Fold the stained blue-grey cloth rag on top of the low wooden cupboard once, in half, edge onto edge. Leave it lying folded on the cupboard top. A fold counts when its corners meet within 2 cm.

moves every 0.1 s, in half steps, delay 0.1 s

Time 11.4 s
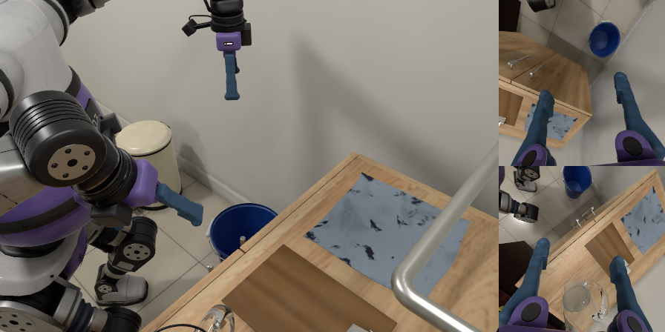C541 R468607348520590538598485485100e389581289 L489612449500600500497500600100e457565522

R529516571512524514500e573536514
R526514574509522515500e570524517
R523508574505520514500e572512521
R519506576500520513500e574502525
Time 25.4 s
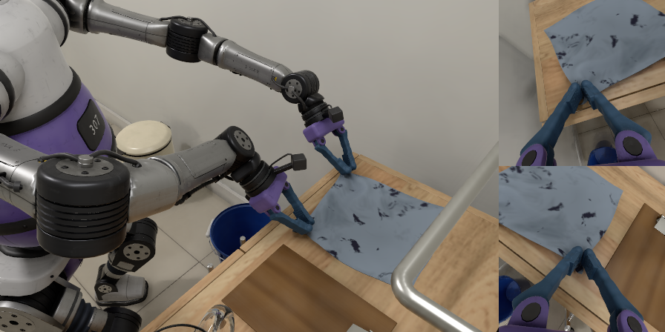C541 R524651382566572478468500405000e453580329 L552651422547567443423500437000e459604495

R464422530500508500500 L474420520500508500500
R464422530500508500500 L474422520500510500500
R464424530499510502500 L474422520500510500500
R463422532499510502500 L471420521499508502500
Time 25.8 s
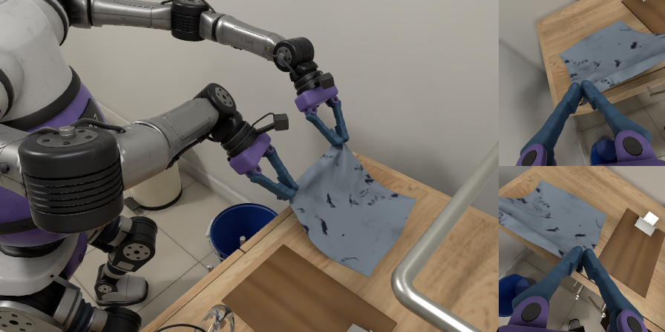C541 R516634388565572474462501407000e453572330 L546634426544567440419501441001e460597509

R463422532499508502500e503456522 L471420521499508502500
R464424530500508500500e502454524 L474422520502510501500
R467430530500510500500e503460525 L475430519502510501500
R470440525500508500500e502466524 L478438516500508500500
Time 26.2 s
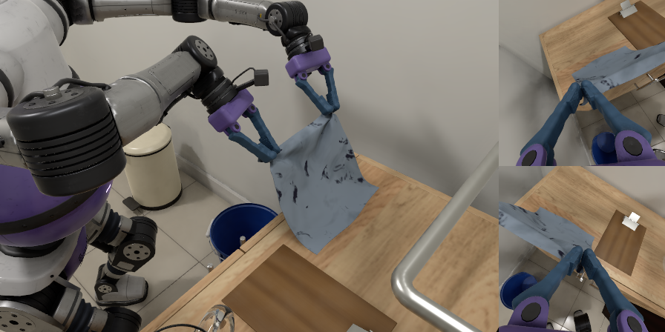C541 R508617395563572470456500410000e454563335 L540616430540567437415500447001e460589518

R480462520500504500500 L483462512
R491486508 L492486507
R513502490 L511502489
R533510470 L533508470
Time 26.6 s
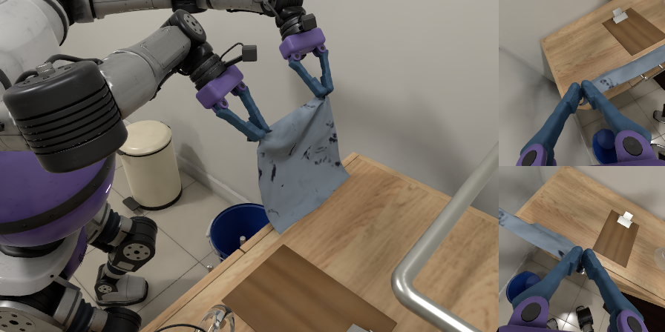C541 R505610397562572468454500411000e454558338 L538610432538567436414500449001e459585521

R549510450 L551508451
R560506440 L561506441
R562502440500500500500 L561500438495494496500
R560500443 L560498443490488490500
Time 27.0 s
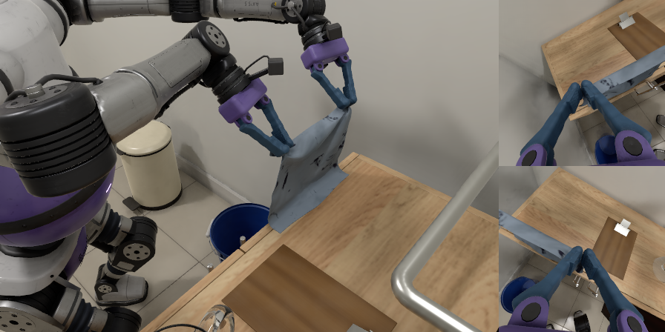C541 R516611387561572468454500411000e452560332 L549611421538567436414500449001e462585505

R551502451 L554500453487482485500
R541506461 L544504463484478482500
R532518469500500500500 L537514473481476482500
R528532474 L530532475482478484500
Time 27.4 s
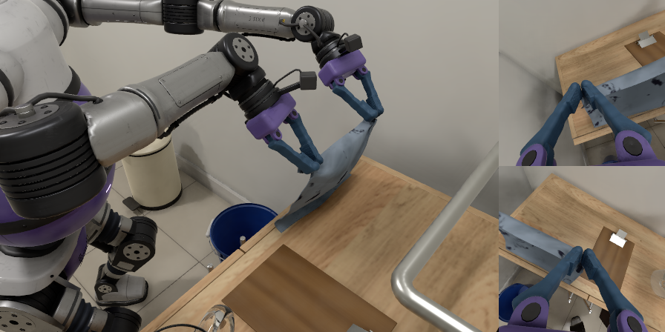C541 R526612377561572468454500411000e450563328 L559611412553555435422502438001e461585488

R524552476e502518497 L527550478482478484500
R523568477 L524566478482478484500
R518572484 L518574486484480485500
R509574492 L511572493485482486500
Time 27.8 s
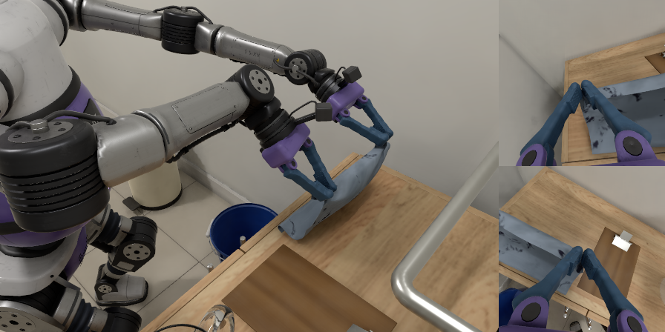C541 R532625372561572468453500411000e450567327 L564623407569539439433502426001e459594484

R502560497 L504560501487484487500
R501544498 L503544502490486490500
R500526500 L502526501494492495500
R499514502 L498512499
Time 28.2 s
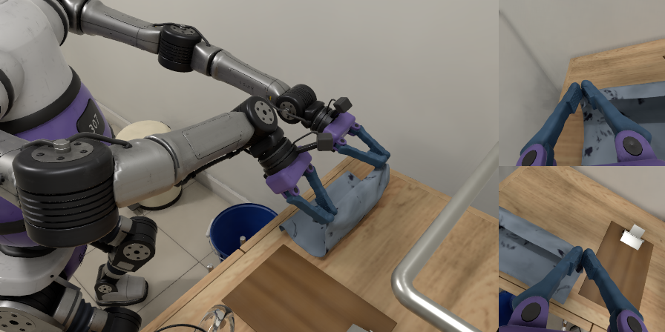C541 R533637371561572468453500411000e452575328 L565635407578528444441500419001e456604480

hold
hold
hold
hold
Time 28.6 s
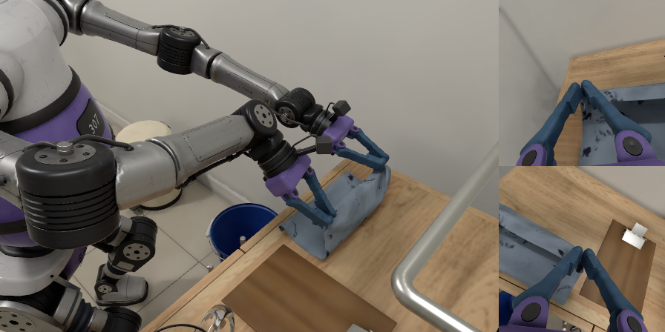C541 R532637371561572468454500411000e452575328 L565636407578528444442500419001e456604480

hold
hold
hold
hold
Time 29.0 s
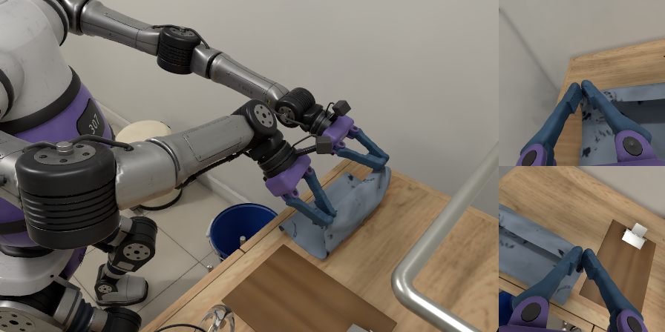C541 R532637371561572468454500411000e452575328 L565636407578528444442500419001e456604480

hold
hold
hold
hold
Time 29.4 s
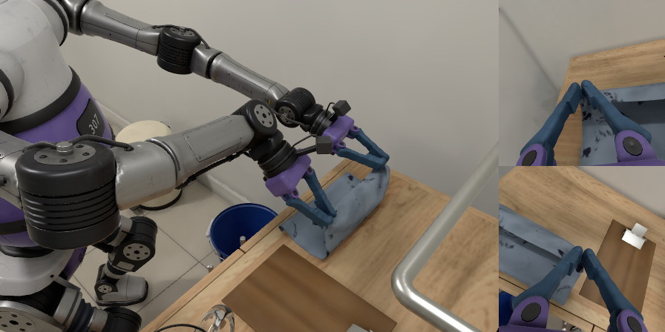C541 R532637371561572468454500411001e452575328 L565636407578528444442500419001e456604480

hold
hold
hold
hold
